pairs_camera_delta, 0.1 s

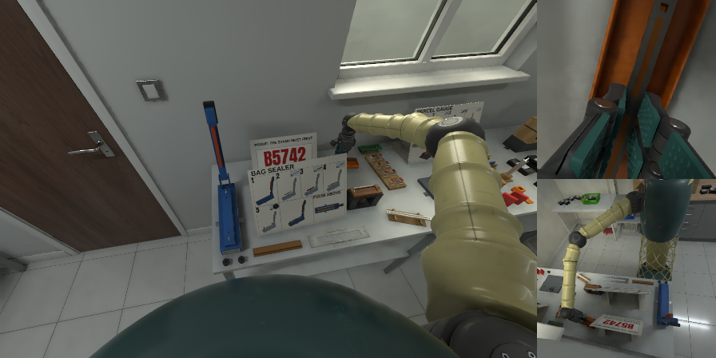R 393 -116 1151, 0 65 76, -4 -76 65, 13. Base. Head -8 49. Camera 848, 0 -65 -76

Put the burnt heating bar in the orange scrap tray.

position x=+0 y=+13 z=+15 rotation rx=+0.1 ry=-0.1 rz=+0.1 grip=-6 | base forward=+0 left=+0 turn_left=+0.0 | head pan=-0.1 tilt=-0.1
